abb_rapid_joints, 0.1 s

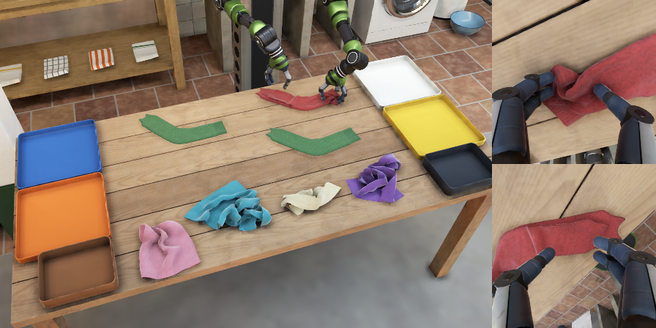R joints -6 -16 109 21 -58 147, 419 -152 87, 1 0 -100, -83 -56 0, 53, tips 0 -36 146, 12 35 146, -12 35 147. L joints -10 26 46 38 -92 62, 547 65 20, -2 -3 -100, -54 -84 4, 56, tips 0 37 146, 12 -36 147, -12 -36 147. Torso joints 757. Base. Camera 1883 -969 1393, -61 27 -74, 41 91 0
T_ROB_R: MoveAbsJ [-6.2,-15.6,109.2,20.6,-58.4,146.6], vmax, fine, tool0;
T_ROB_R: g_MoveTo 53.2;
T_ROB_R: Set_thumb [0.0,-35.6,145.7];
T_ROB_R: Set_index [11.5,34.6,146.4];
T_ROB_R: Set_middle [-11.5,34.7,146.7];
T_ROB_L: MoveAbsJ [-10.0,26.3,46.4,38.1,-91.5,61.8], vmax, fine, tool0;
T_ROB_L: g_MoveTo 55.7;
T_ROB_L: Set_thumb [0.0,36.9,145.9];
T_ROB_L: Set_index [11.5,-35.7,147.1];
T_ROB_L: Set_middle [-11.5,-36.2,146.7];
Set_torso [756.5];
Set_base [0.0,0.0,0.0];

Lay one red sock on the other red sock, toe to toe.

T_ROB_R: MoveAbsJ [-6.2,-16.1,109.7,19.7,-58.2,147.9], vmax, fine, tool0;
T_ROB_R: g_MoveTo 53.4;
T_ROB_R: Set_thumb [0.0,-35.9,145.7];
T_ROB_R: Set_index [11.5,34.3,146.3];
T_ROB_R: Set_middle [-11.5,34.4,146.7];
T_ROB_L: MoveAbsJ [-10.0,26.5,45.7,38.1,-91.1,61.5], vmax, fine, tool0;
T_ROB_L: g_MoveTo 56.0;
T_ROB_L: Set_thumb [0.0,37.2,145.9];
T_ROB_L: Set_index [11.5,-35.9,147.0];
T_ROB_L: Set_middle [-11.5,-36.0,146.5];
Set_base [-0.2,-0.1,0.0];
